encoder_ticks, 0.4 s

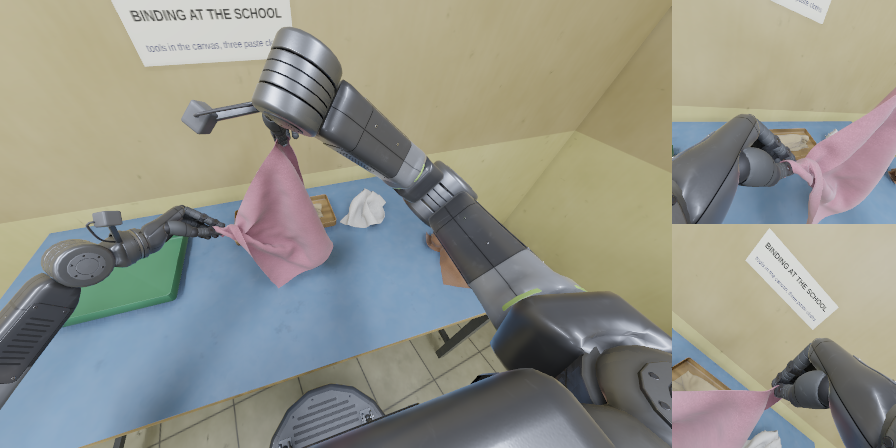R joints 78 14 -49 114 23 -111 49, 499 -36 460, 44 -5 -90, 90 12 43, 0, tips 14 43 125, 23 49 125, 4 50 125, -12 47 122, -28 50 110. L joints 30 50 -29 110 77 -42 44, 494 146 266, 4 -82 -57, -99 3 -11, 0, tips 13 -41 125, 21 -52 126, 3 -50 126, -12 -47 121, -28 -49 109. Torso joints 370. Base. Camera 71 -20 663, 66 -19 -73, -27 -96 0
2939,2207,1494,3342,2315,790,2605,0,14,43,125,23,49,125,4,50,125,-12,47,122,-28,50,110,2391,2621,1722,3296,2920,1573,2554,0,13,-41,125,21,-52,126,3,-50,126,-12,-47,121,-28,-49,109,370,0,0,2048

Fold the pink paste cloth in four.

3011,2181,1421,3314,2318,764,2651,0,17,60,119,20,40,121,4,46,123,-12,47,122,-28,49,110,2277,2530,1728,3235,3048,1695,2451,0,17,-59,119,20,-41,122,4,-46,124,-12,-47,121,-28,-50,109,372,0,0,2048
